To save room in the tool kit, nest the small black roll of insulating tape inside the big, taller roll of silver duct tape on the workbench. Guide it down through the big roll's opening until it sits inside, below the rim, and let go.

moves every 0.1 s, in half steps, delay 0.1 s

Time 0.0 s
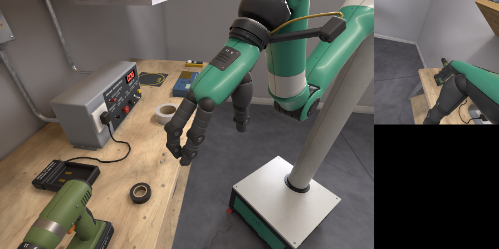C537 R513559317500600500417500444119t521487652i530630654m506630655

hold
Ri499500500m500498500
Ri497500500m500476498
Ri494500500m501446482
Ri493500499m502433454
Rm502450448
Rm502477462
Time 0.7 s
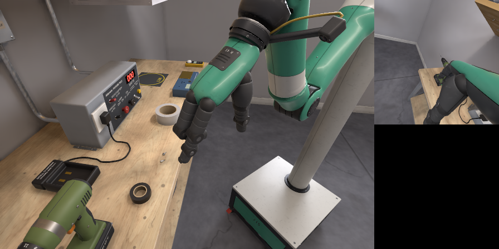C537 R513559317500600500417500444085t521486652i522626654m508557607

Rm501494484
Rm501498492
Ri499499500m500500494
R494504503500502500500t500506501i499494500
R484510506500506498500t500511501i499489500
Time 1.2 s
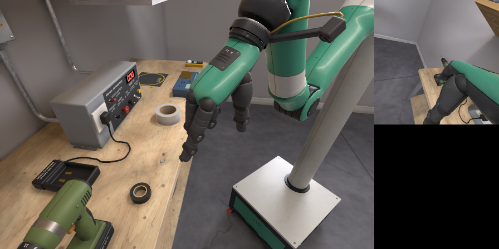C537 R513559317500600500417500445080t521487652i521621655m508554594

R471520509498510498500t500513501i500491499
R459528512496514498500t500513500
R447538515496518496500t500512500i500495499
R436546521496524496500t500513500i500490500
R426554524495526494500t500513500i500487500
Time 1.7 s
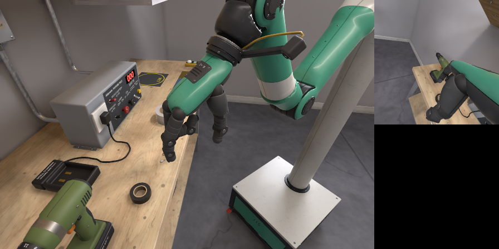C537 R498570322504600496408502460050t522510653i521605655m508555593

R424558524495528494500t500512500i500488500
R422560524495528494500t500510500i501488500
R424562524495526492500t500509500i501488500
R424564524495524490500t500509500i501488500
R426568524495524488500t500509500i501488500
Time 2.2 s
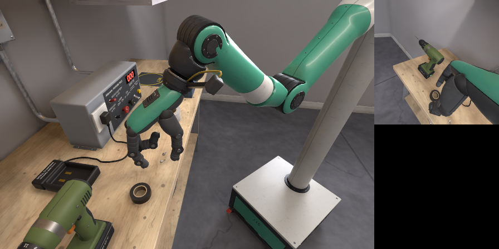C537 R479585328512599491402510482028t522523653i522588655m508554593

R430570521495524488500t500509500i500495500
R432572521497524488500t500510500i500495500
R440570520497522488500t500503499i500495499m500500499
R451566517497520490500t501512497i503483496m500500496
R463554512497514494500t500502500i500499500m501500500
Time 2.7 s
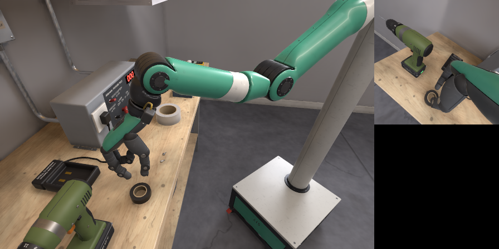C537 R463605333523596485403523502010t522535652i524576654m508554592

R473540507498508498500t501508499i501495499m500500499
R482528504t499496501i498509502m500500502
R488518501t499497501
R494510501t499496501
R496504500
